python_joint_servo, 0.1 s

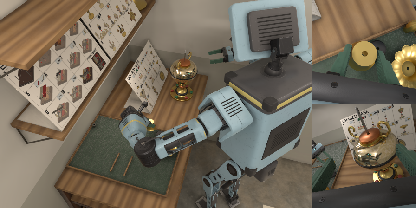R joints 33 36 -24 123 67 -50 -1, 462 -95 324, 53 81 -25, 79 -58 -20, 110. L joints 28 74 -38 95 111 -65 -82, 369 391 110, 7 -60 -80, -99 -11 0, 43. Torso joints 518. Base. Camera -439 818 1274, 58 -34 -74, -51 -86 -1
right.servo_j([0.581, 0.628, -0.418, 2.148, 1.169, -0.864, -0.012])
right.gripper.move(0.110)
left.servo_j([0.483, 1.291, -0.670, 1.664, 1.936, -1.132, -1.425])
left.gripper.move(0.043)
torso.move(0.518)
base.move(0.000, 0.000, 0.000)

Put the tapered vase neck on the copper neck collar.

left.servo_j([0.484, 1.296, -0.667, 1.673, 1.938, -1.132, -1.418])
left.gripper.move(0.033)
